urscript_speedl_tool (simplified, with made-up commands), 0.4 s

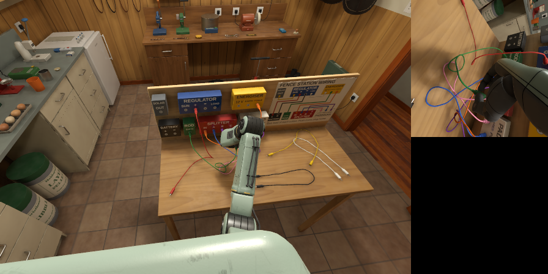R 150 695 565, 43 82 38, -90 34 29, 0, tips 22 42 129, 24 68 131, 8 54 76, -14 52 68. Base. Head 83 48. Camera 847, 0 74 67, 100 0 0

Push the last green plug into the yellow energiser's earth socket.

speedl(in_tool([0.113, 0.053, 0.000, -0.12, 0.07, 0.02]), a=5)
rq_move(255)
set_thumb([0.000, -0.010, 0.005])
set_index([0.000, 0.005, 0.005])
set_middle([0.000, -0.002, 0.006])
set_ring([0.000, -0.003, 0.002])
set_base([0.000, 0.000, 0.000])
set_head([0.00, 0.00])
